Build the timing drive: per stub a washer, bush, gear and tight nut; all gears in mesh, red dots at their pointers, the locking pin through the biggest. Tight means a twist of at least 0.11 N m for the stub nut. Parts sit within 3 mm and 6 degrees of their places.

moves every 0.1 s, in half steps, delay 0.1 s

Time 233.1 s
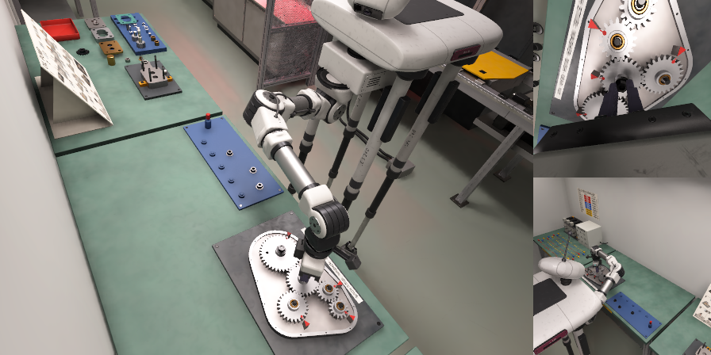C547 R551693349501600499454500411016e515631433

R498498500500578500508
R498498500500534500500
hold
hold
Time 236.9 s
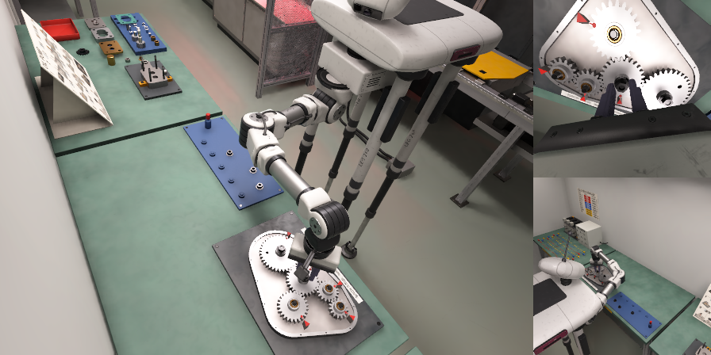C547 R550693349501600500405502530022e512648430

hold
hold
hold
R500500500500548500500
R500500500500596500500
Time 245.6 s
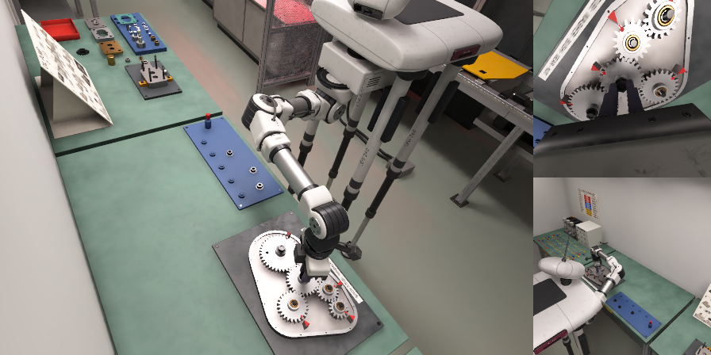C547 R550693349501600499484500401016e515633433

R498498500500618500510
R498498500500578500508
R498498500500534500500
hold
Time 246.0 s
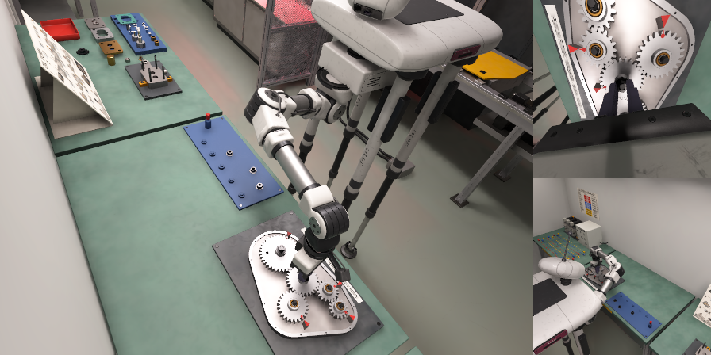C547 R550694349501600499427500432023e516630433

R500500500500492500500
R502500500500450500500
R502500500500406500500
R500502500500380500500
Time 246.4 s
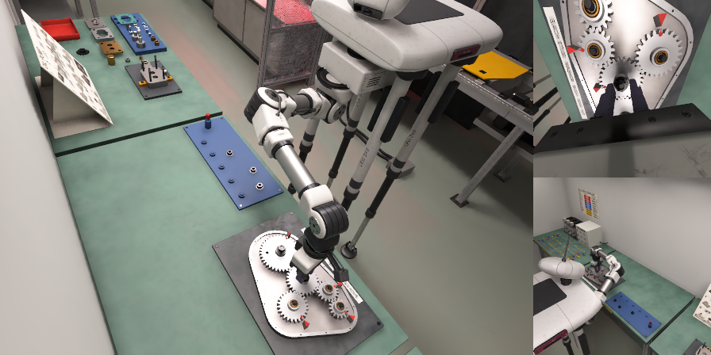C547 R550693349501600499442500419024e515632433

R500502500500374500500
R500502500502374500500
R500500500500374500500
R500500500500374500500
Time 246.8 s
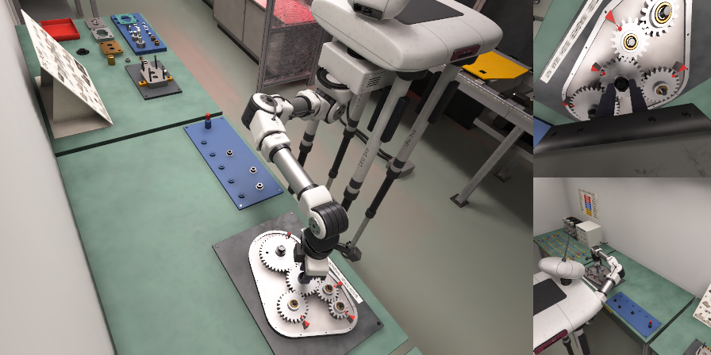C547 R550693349502600500513500401024e514635432

R500500500500374500500
R502500500500374500500
R502500500500374500500
R500500500500374500500
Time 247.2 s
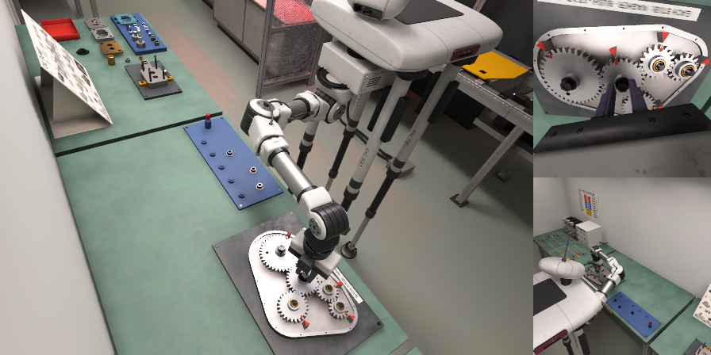C547 R550693349502600500584499446024e513639432

R500502500500372500500
R500500500500372500500
R500500500500374500500
R500500500500374500500
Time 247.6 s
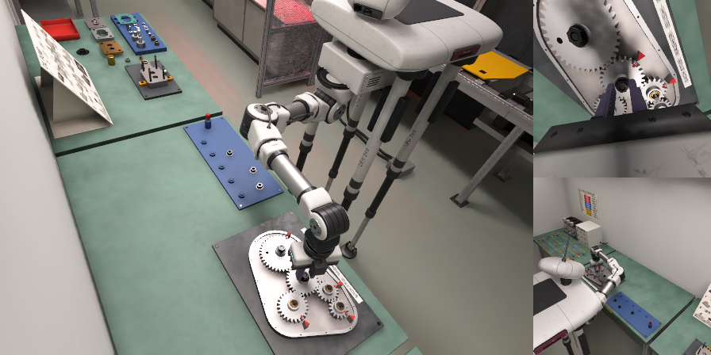C547 R550693349501600500591499541024e513642431

R500502500500374500500
R500500500500374500500
R500500500500374498500
R500500500500374500500
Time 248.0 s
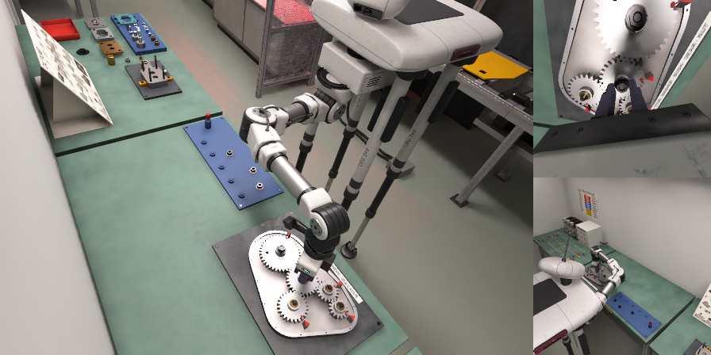C547 R550693349501600500538500592024e512644431

R500500500500374500500
R500500500500374500500e501516494
R500500500500374500500
R500502500500374500500
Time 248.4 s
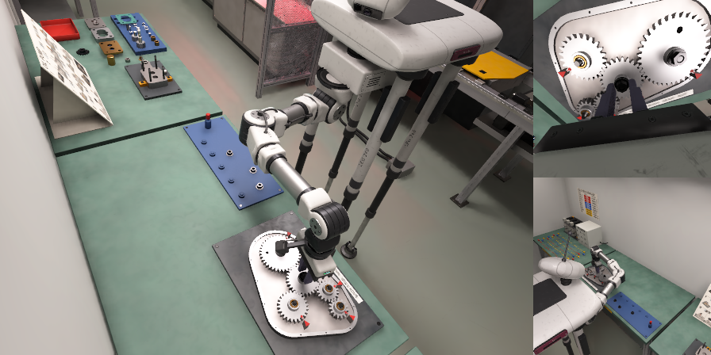C547 R550693349501600500444501583024e512648430

R500500500500382500476
R500500500500422500500
R500500500500466500500
hold
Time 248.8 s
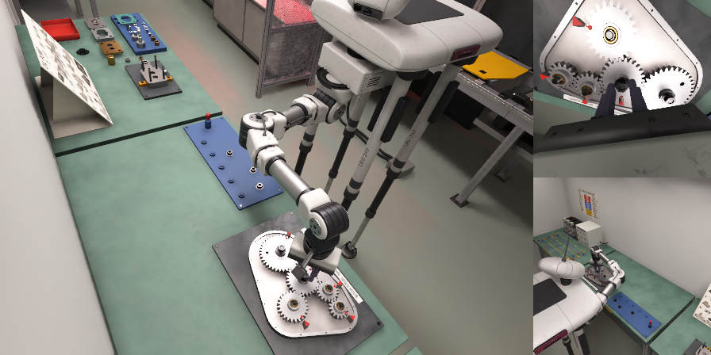C547 R550693349501600499405502531017e512649430

R500500500
hold
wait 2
R500500500500548500500
R500500500500594500500
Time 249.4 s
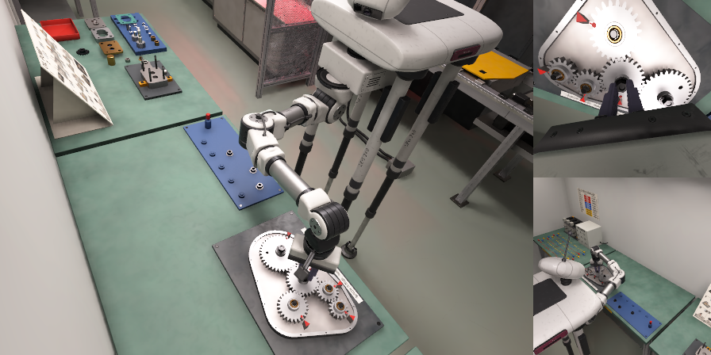C547 R550693349501600499405502530016e512649430

R500500500500620500500
R500500500500620500500
R500500500500620500500
R500500500500620500500
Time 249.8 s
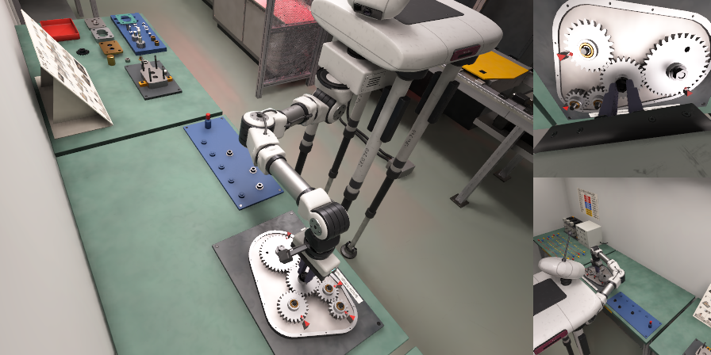C547 R550693349501600499457501590016e512646431

R500500500500622500500
R500500500500622500500
R500500500500622500500
R498500500500620500500
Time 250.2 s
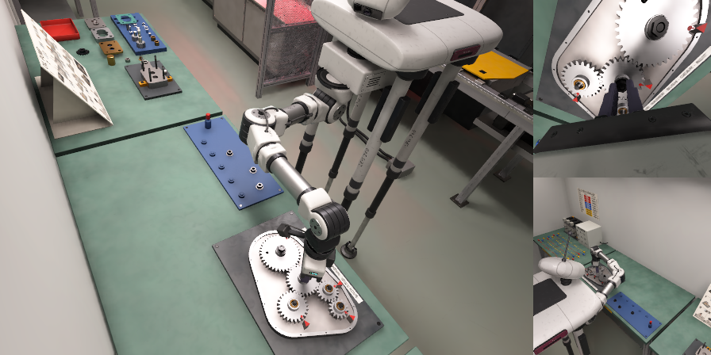C547 R550694349501600500538500592016e512644431

R498500500500620500500
R498500500500622500500e500494502
R500500500500622500500
R500500500500622500500
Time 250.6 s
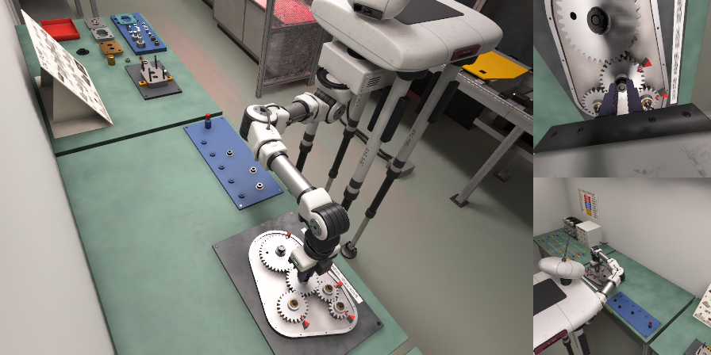C547 R550694349501600500594499533016e513642431

R500500500500620500500
R498500500500620500500
R498498500500622500500
R498498500500622500500
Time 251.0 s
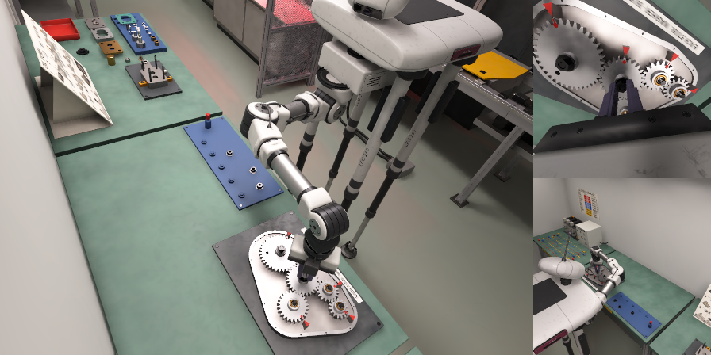C547 R550694349501600500593499462016e513640431

R498498500500622500500
R498498500500618500500
R498498500500606500500
R498498500500590500500
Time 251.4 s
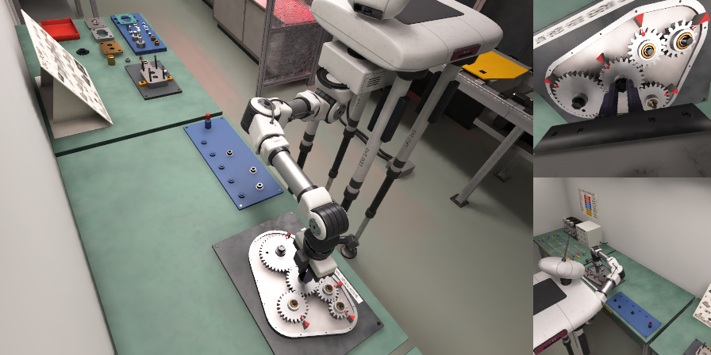C547 R550694349502600500525499403016e514636432

R498498500500572500500
R498498500500558500500
R498498500500546500500
R498498500500536502500
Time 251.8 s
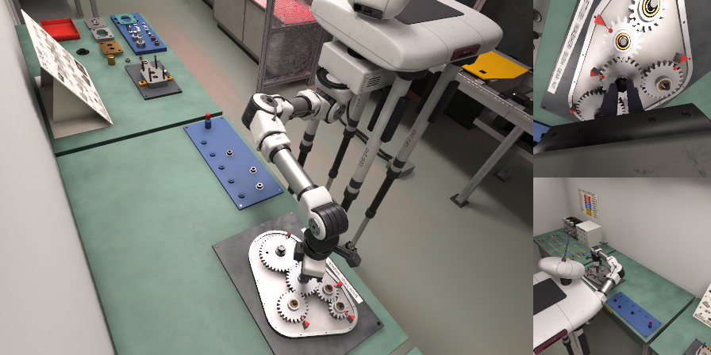C547 R550694349502600500478500403016e514634433

R498498500500526502500
R498498500500518500500
R498498500500512500500
hold
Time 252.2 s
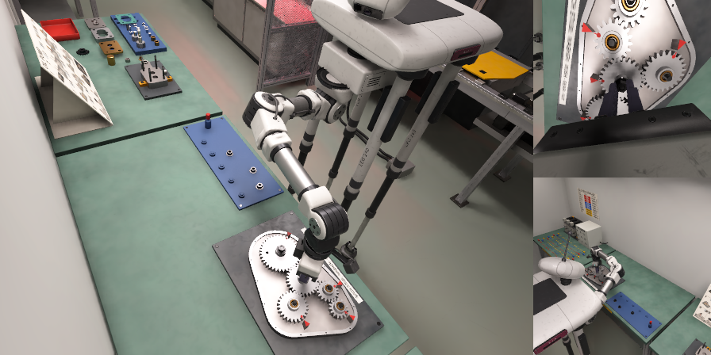C547 R550694349502600500462500407016e515633433

hold
R498498500500500500510
R498498500500500500508
hold
R498496500
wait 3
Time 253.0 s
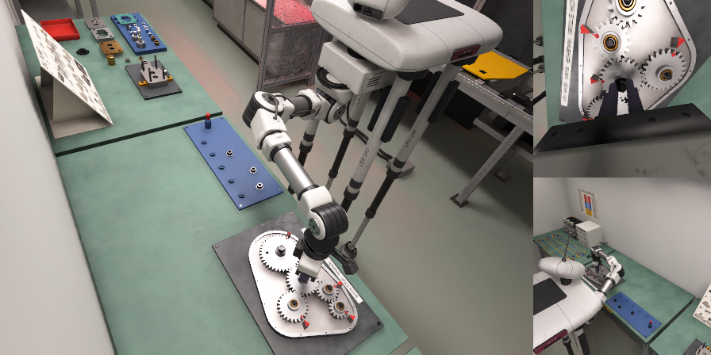C547 R550694349502600500461501408016e515633433

hold
R500498500
hold
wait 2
R500486500
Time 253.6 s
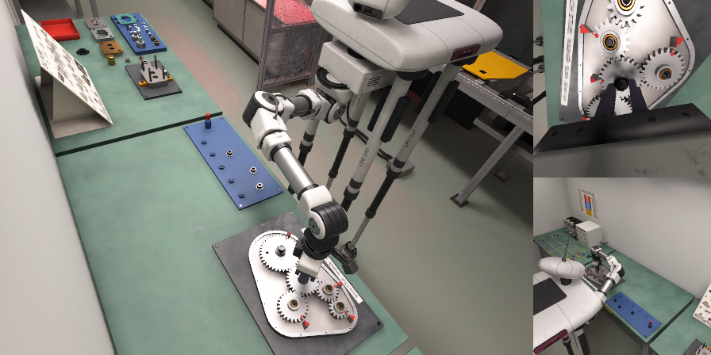C547 R550693349502600500461501408024e515633433

R500474502
R497470508500496500500
R492478519500488500500
R476486550500472500500
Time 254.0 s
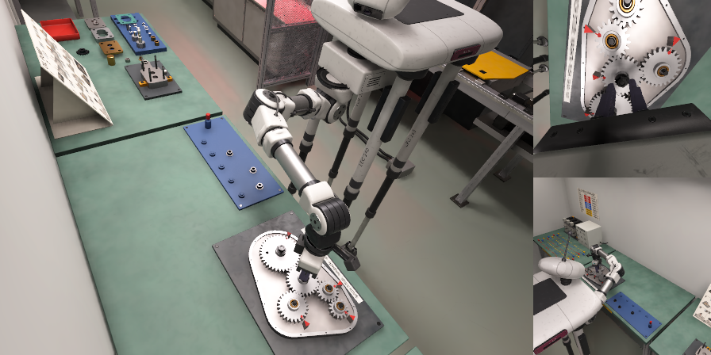C547 R550689350502600500463500407024e514631434

R462494582500456500500
R449500611502442500500e423516594
R445502622502434500500e419534603
R443502626502432500500e424534614
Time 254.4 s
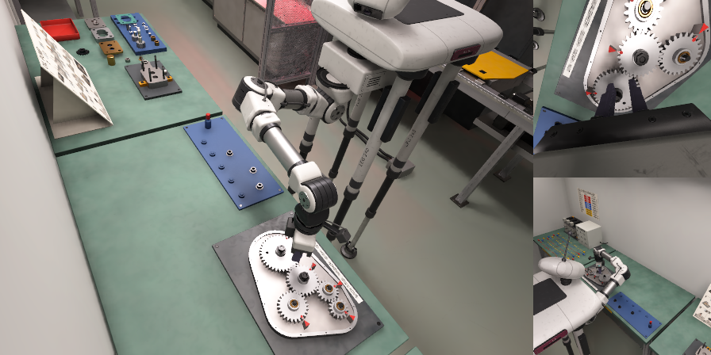C547 R543688364501600500488500401024e505630446

R441500628502432500505
R443500628502430498500
R441500628502430498500
R441500628502430498500e466532633
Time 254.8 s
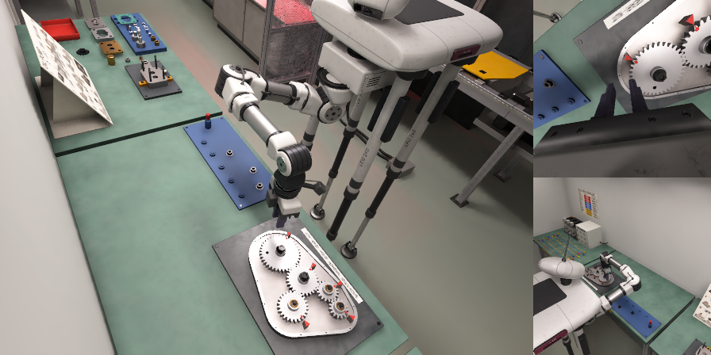C547 R530688392501600500540499408029e489637477

R443500628502430500500e476538634
R443502628502430500500
R441500628502430500500e505516648
R440500630502430498500e520506653
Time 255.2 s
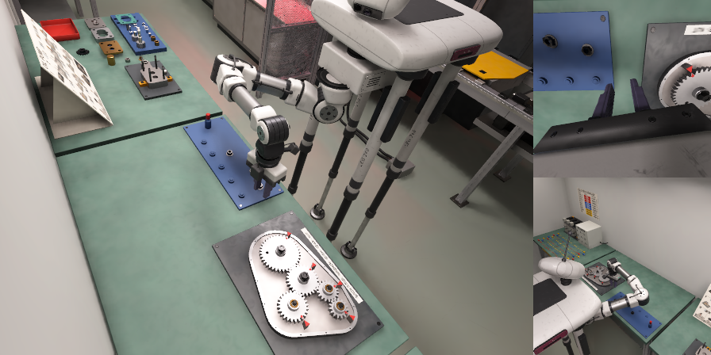C547 R520688414500600500574500433029e486642497

R440500630502430500500e536496653
R441500628502432498500e545510646
R441500628502432500500e560504642
R443502624500434498500e569504629
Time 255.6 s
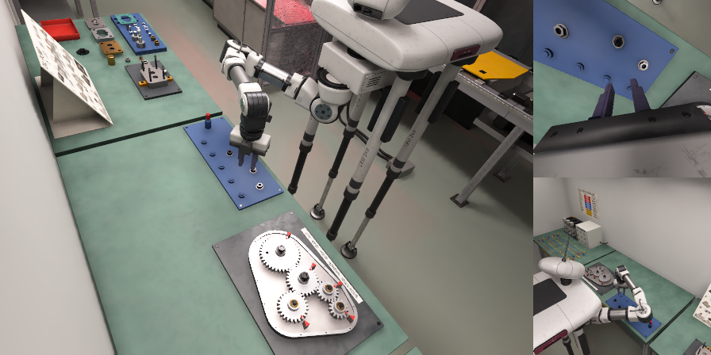C547 R507688443500600500598500480029e496644534

R448504617500438500500e575500616
R457516596500448498500e562518590
R467530575502458500500
R478540548502472500500
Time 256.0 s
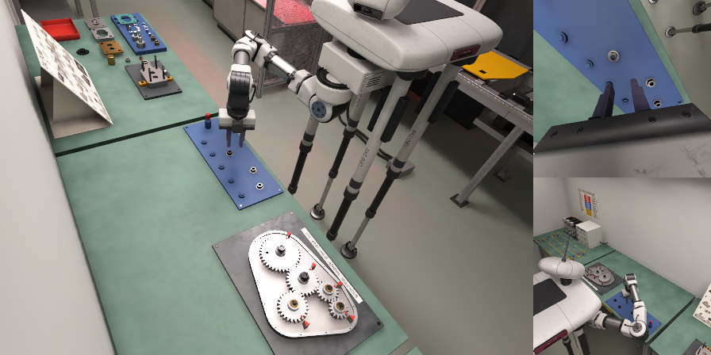C547 R498689462500600499599500516029e506645551

R487542527502484500500
R495532511
R498520504
R500508500
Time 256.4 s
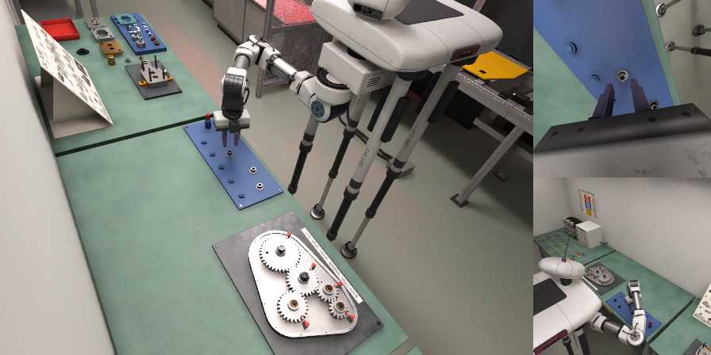C547 R494697469500600500595500530029e510652557

hold
hold
R500500500
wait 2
R500508500498496500500
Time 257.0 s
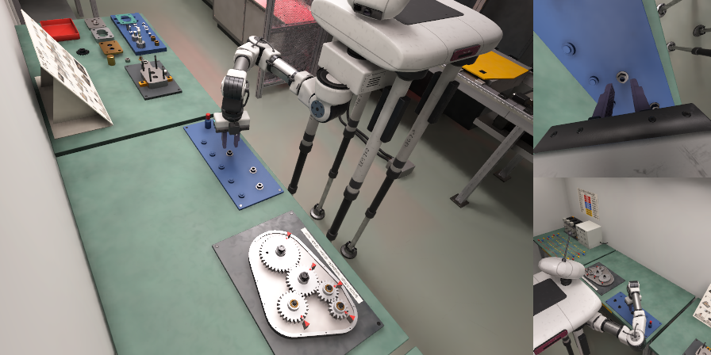C547 R494698469500600500596500529029e510652557

R500516500498494500500
R502530502498494500500
R502540502500496500500
R502538502
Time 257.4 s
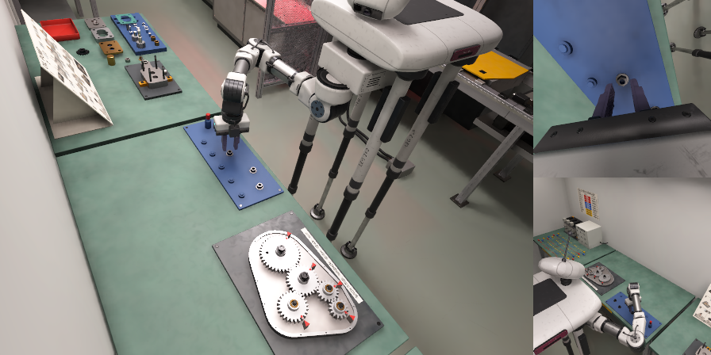C547 R495702469500600499594500533029e511654558

R500524500
R500510500
hold
hold
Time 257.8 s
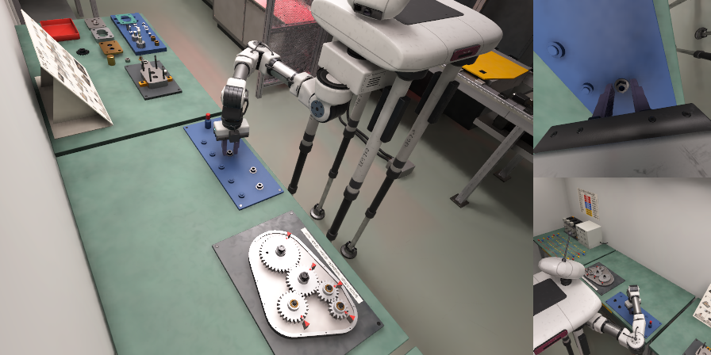C547 R495706469500600499594500533029e511657558

R500500500500500500471
hold
hold
hold
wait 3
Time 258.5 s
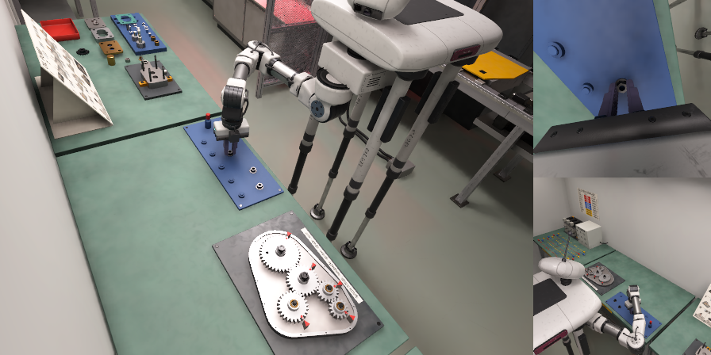C547 R495706469500600499594500533016e511657558

hold
R500488498
R501470492500498500500
R508438469500488500500
R519416442500476500500
R533416405500462500500
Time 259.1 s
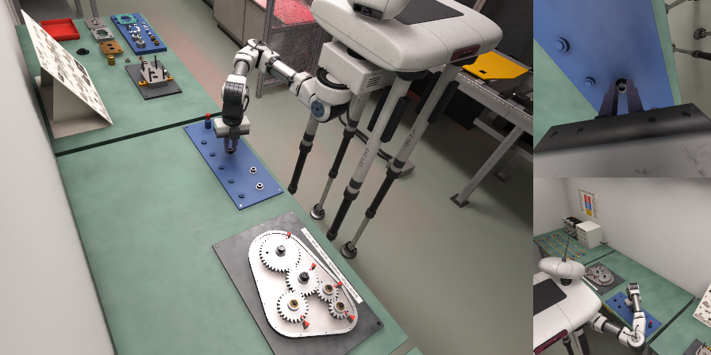C547 R495700467500600499593500536016e509654556

R542436380500452500500e432436389
R546464364500446500500e437432372
R546486362500446500500
R548498363498446500500
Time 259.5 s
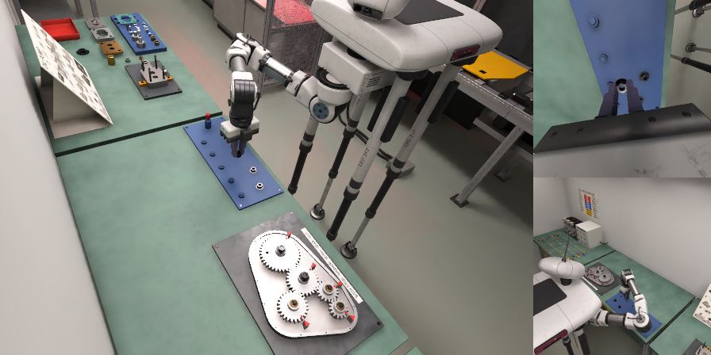C547 R504687442500600500575500566016e494639528

R548502363498446500500
R548502363498444500500
R546502362500444500500
R546502362500444500500
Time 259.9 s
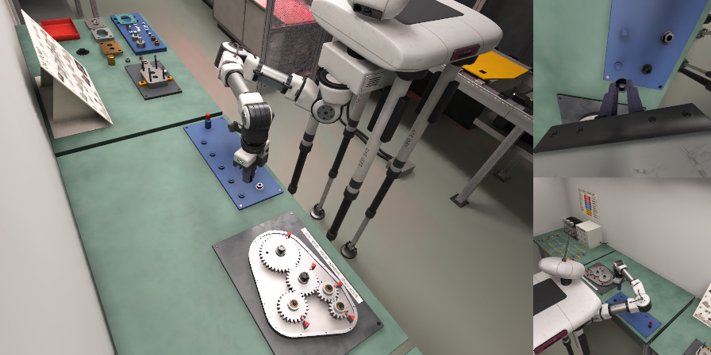C547 R514687415501600500545500589016e487638497

R546502362500446500500
R548502365498446500500
R546502364498446502500
R546504362498444502500
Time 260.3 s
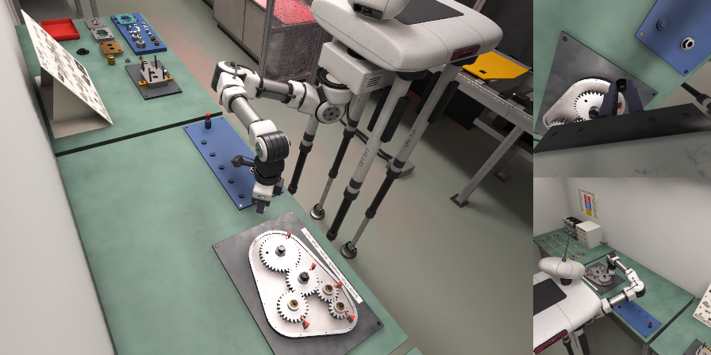C547 R523687388501600501509499600016e491639468

R546504362498444500500
R546504362500444500500
R544502364500446502500
R544502368498446502500
